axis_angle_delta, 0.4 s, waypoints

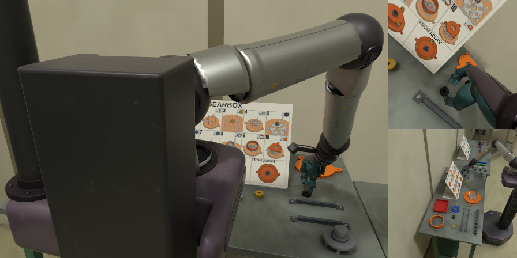R 593 -267 42, 0 -1 -100, 98 22 -1, 37, tips 15 21 124, 23 73 126, 6 73 125, -10 40 66, -22 39 60. Base. Camera -351 -159 586, 89 27 -36, 28 -96 -1

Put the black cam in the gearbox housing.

position: 0.0 0.1 -3.0; rotation: 0.62 -0.79 0.04 0.7; gripper: 3.7; thumb: 0.0 -0.1 0.0; index: 0.0 0.0 0.0; middle: 0.1 0.0 0.1; ring: 0.0 0.0 0.1; little: 0.1 0.1 0.0
base: 0.0 0.0 0.0
